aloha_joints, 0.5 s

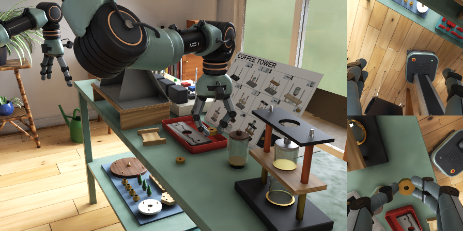R joints -4 37 94 36 -90 -134, 402 -432 171, 0 0 -100, -72 69 0, 19, tips 0 -18 145, 12 18 146, -12 18 146. L joints -4 0 110 0 -106 90, 390 239 193, 0 0 -100, 0 -100 0, 126, tips 0 75 145, 12 -74 147, -12 -74 147. Torso joints 940. Base. Camera -304 -889 525, 72 60 -36, 64 -77 0
[-0.071, 0.006, 1.928, 0.005, -1.857, 1.572, 1.00, 0.000, 0.075, 0.145, 0.012, -0.074, 0.147, -0.012, -0.074, 0.147, -0.063, 0.638, 1.649, 0.637, -1.565, -2.330, 0.15, 0.000, -0.018, 0.145, 0.012, 0.018, 0.146, -0.012, 0.018, 0.146, 0.940, 0.000, 0.000, 0.000]

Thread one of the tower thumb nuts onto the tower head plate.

[-0.072, 0.007, 1.928, 0.006, -1.857, 1.573, 1.00, 0.000, 0.075, 0.145, 0.012, -0.074, 0.147, -0.012, -0.074, 0.147, -0.063, 0.996, 1.651, 0.996, -1.549, -2.309, 0.03, 0.000, 0.001, 0.136, 0.012, 0.002, 0.140, -0.012, 0.001, 0.139, 0.940, 0.000, 0.000, 0.000]
